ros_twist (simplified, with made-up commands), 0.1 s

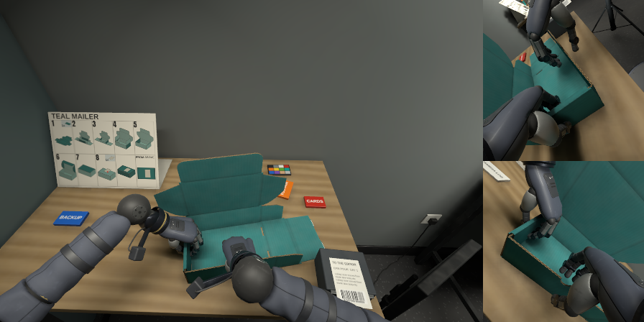R 408 33 928, 6 1 -100, 96 28 6, 39, tips 14 20 125, 20 74 125, 5 73 126, -13 71 122, -29 74 109. L 460 172 898, -1 5 -100, -19 98 6, 3, tips 16 -41 122, 21 -59 124, 5 -59 124, -12 -60 120, -27 -59 109. Base. Camera 135 2 1523, 77 2 -64, 3 -100 0

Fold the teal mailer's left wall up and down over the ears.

right_twist: {linear: {x: -0.006, y: -0.013, z: 0.101}, angular: {x: 0.00, y: 0.00, z: 0.00}}
right_gripper: {position: 0.050}
right_thumb: {thumb_x: 0.000, thumb_y: 0.000, thumb_z: 0.000}
right_index: {index_x: 0.000, index_y: 0.000, index_z: 0.000}
right_middle: {middle_x: 0.000, middle_y: 0.000, middle_z: 0.000}
right_ring: {ring_x: 0.000, ring_y: 0.000, ring_z: 0.000}
right_little: {little_x: 0.005, little_y: 0.017, little_z: -0.006}
left_twist: {linear: {x: 0.006, y: 0.006, z: 0.001}, angular: {x: 0.00, y: 0.00, z: 0.00}}
left_gripper: {position: 0.000}
left_thumb: {thumb_x: 0.000, thumb_y: 0.000, thumb_z: 0.000}
left_index: {index_x: 0.000, index_y: 0.000, index_z: 0.000}
left_middle: {middle_x: 0.000, middle_y: 0.000, middle_z: 0.000}
left_ring: {ring_x: 0.000, ring_y: 0.000, ring_z: 0.000}
left_little: {little_x: 0.000, little_y: 0.000, little_z: 0.000}
cmd_vel: {linear: {x: 0.000, y: 0.000}, angular: {z: 0.00}}
